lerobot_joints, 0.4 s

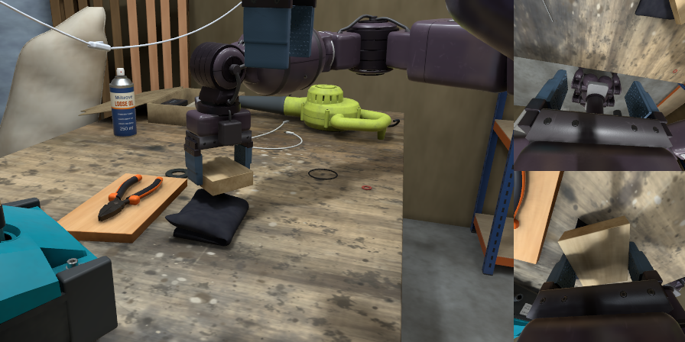R joints 118 63 -73 93 -91 87 -82, 787 -157 74, 0 1 -100, -65 -76 0, 78. L joints 148 65 -75 113 -66 97 -97, 632 71 300, 0 0 -100, 0 -100 0, 94. Torso joints 54. Camera 521 518 344, 27 -90 -35, -96 -29 2
{"right_j1.pos": 117.6, "right_j2.pos": 63.1, "right_j3.pos": -72.7, "right_j4.pos": 93.3, "right_j5.pos": -91.2, "right_j6.pos": 87.2, "right_j7.pos": -82.3, "right_grip.pos": 83, "left_j1.pos": 147.9, "left_j2.pos": 64.5, "left_j3.pos": -75.3, "left_j4.pos": 112.7, "left_j5.pos": -65.8, "left_j6.pos": 97.1, "left_j7.pos": -97.2, "left_grip.pos": 100, "t1.pos": 53.6}

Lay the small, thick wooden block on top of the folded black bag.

{"right_j1.pos": 119.5, "right_j2.pos": 56.6, "right_j3.pos": -73.9, "right_j4.pos": 89.1, "right_j5.pos": -91.9, "right_j6.pos": 87.3, "right_j7.pos": -51.7, "right_grip.pos": 72, "left_j1.pos": 147.8, "left_j2.pos": 64.5, "left_j3.pos": -75.3, "left_j4.pos": 112.7, "left_j5.pos": -65.8, "left_j6.pos": 97.0, "left_j7.pos": -97.3, "left_grip.pos": 100, "t1.pos": 53.9}
